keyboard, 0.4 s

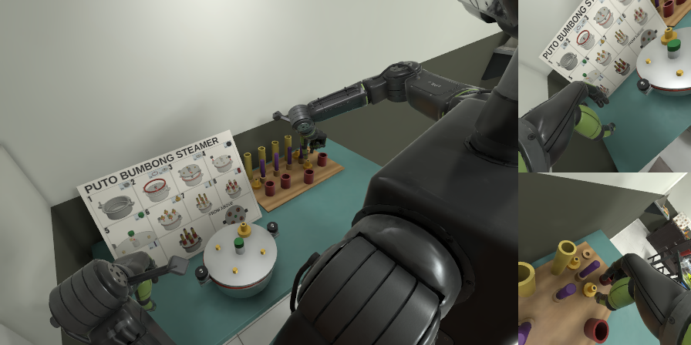R 159 569 827, 0 100 -1, 61 0 79, 15, tips 15 26 125, 16 69 125, 6 43 74, -10 40 66, -21 39 59. L -245 497 260, 0 100 0, 35 0 -94, 41, tips 15 -19 124, 23 -75 125, 6 -75 125, -10 -40 66, -22 -39 60. Base. Camera 1470, -4 62 78, 100 6 0

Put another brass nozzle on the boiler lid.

R> a2 f12 w1
